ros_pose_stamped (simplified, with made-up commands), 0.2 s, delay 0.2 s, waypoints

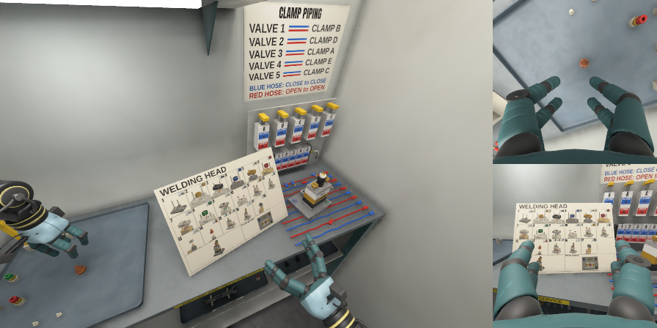R 356 -64 1012, 76 64 7, 64 -77 0, 112, tips 19 -66 131, 19 66 131, -19 66 131, -19 -66 131. L 291 553 980, 0 -1 -100, -7 100 -1, 40, tips 19 28 131, 19 -28 131, -19 -28 131, -19 28 132. Base. Camera 136 15 1474, 77 12 -62, 16 -99 0
right_pose: {position: {x: 0.3563, y: -0.0638, z: 1.0116}, orientation: {x: -0.642, y: -0.233, z: -0.686, w: 0.249}}
right_gripper: {position: 0.1117}
right_thumb: {thumb_x: 0.0186, thumb_y: -0.0659, thumb_z: 0.1311}
right_index: {index_x: 0.0186, index_y: 0.0658, index_z: 0.1312}
right_middle: {middle_x: -0.0186, middle_y: 0.0658, middle_z: 0.1312}
right_ring: {ring_x: -0.0186, ring_y: -0.0658, ring_z: 0.1312}
left_pose: {position: {x: 0.2907, y: 0.5530, z: 0.9797}, orientation: {x: -0.036, y: 0.999, z: -0.003, w: 0.002}}
left_gripper: {position: 0.0403}
left_thumb: {thumb_x: 0.0186, thumb_y: 0.0281, thumb_z: 0.1307}
left_index: {index_x: 0.0186, index_y: -0.0284, index_z: 0.1306}
left_middle: {middle_x: -0.0186, middle_y: -0.0279, middle_z: 0.1306}
left_ring: {ring_x: -0.0186, ring_y: 0.0280, ring_z: 0.1315}
base: {forward: 0.0000, left: 0.0000, turn_left: 0.000}

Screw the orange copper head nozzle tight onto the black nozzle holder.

right_pose: {position: {x: 0.3568, y: -0.0647, z: 1.0113}, orientation: {x: -0.639, y: -0.236, z: -0.688, w: 0.250}}
right_thumb: {thumb_x: 0.0186, thumb_y: -0.0658, thumb_z: 0.1312}
right_index: {index_x: 0.0186, index_y: 0.0657, index_z: 0.1312}
right_middle: {middle_x: -0.0186, middle_y: 0.0657, middle_z: 0.1312}
right_ring: {ring_x: -0.0186, ring_y: -0.0657, ring_z: 0.1312}
left_pose: {position: {x: 0.2919, y: 0.5843, z: 0.9281}, orientation: {x: -0.107, y: 0.994, z: 0.001, w: 0.005}}
left_thumb: {thumb_x: 0.0186, thumb_y: 0.0280, thumb_z: 0.1307}
left_index: {index_x: 0.0186, index_y: -0.0286, index_z: 0.1307}
left_middle: {middle_x: -0.0186, middle_y: -0.0283, middle_z: 0.1309}
left_ring: {ring_x: -0.0186, ring_y: 0.0288, ring_z: 0.1307}
base: {forward: -0.0003, left: 0.0005, turn_left: 0.000}
